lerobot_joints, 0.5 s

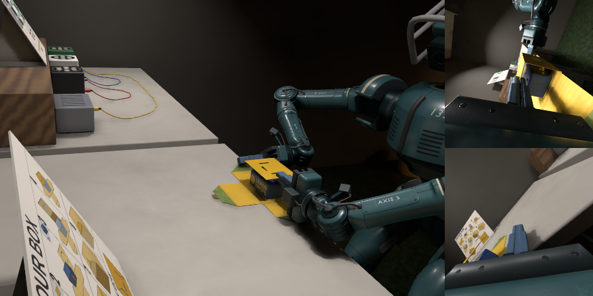R joints 75 54 -106 123 -29 -75 -35, 541 -201 23, 100 0 0, 0 -81 -59, 0. L joints 98 30 -127 77 39 56 143, 539 5 65, 0 -100 0, -1 0 -100, 0. Torso joints 256. Base. Camera 1059 760 474, -40 -85 -36, -92 39 9
{"right_j1.pos": 75.0, "right_j2.pos": 54.0, "right_j3.pos": -106.1, "right_j4.pos": 123.3, "right_j5.pos": -28.5, "right_j6.pos": -75.1, "right_j7.pos": -35.5, "right_grip.pos": 0, "left_j1.pos": 98.3, "left_j2.pos": 29.8, "left_j3.pos": -126.9, "left_j4.pos": 76.9, "left_j5.pos": 39.2, "left_j6.pos": 55.7, "left_j7.pos": 143.5, "left_grip.pos": 0, "t1.pos": 255.6, "forward.pos": 0.0, "left.pos": 0.0, "turn_left.pos": 0.0}

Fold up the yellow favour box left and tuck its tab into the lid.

{"right_j1.pos": 77.2, "right_j2.pos": 51.9, "right_j3.pos": -110.0, "right_j4.pos": 122.3, "right_j5.pos": -29.0, "right_j6.pos": -77.1, "right_j7.pos": -50.6, "right_grip.pos": 0, "left_j1.pos": 97.9, "left_j2.pos": 29.7, "left_j3.pos": -127.0, "left_j4.pos": 76.6, "left_j5.pos": 39.1, "left_j6.pos": 55.8, "left_j7.pos": 143.2, "left_grip.pos": 1, "t1.pos": 257.8, "forward.pos": 0.1, "left.pos": 0.0, "turn_left.pos": 0.0}
